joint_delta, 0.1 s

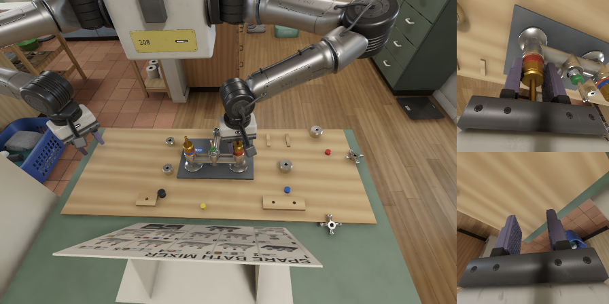R joints 93 46 -102 124 -93 81 -151, 417 -177 1019, 0 0 -100, 76 -65 0, 40. L joints 97 56 -115 130 80 -73 82, 386 240 973, 0 0 -100, 14 -99 0, 31. Torso joints 377. Base. Camera 816 253 1485, -62 -6 -78, -4 100 -5

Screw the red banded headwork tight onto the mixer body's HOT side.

R491499495498489494501500 L490497493497485508250496 T509
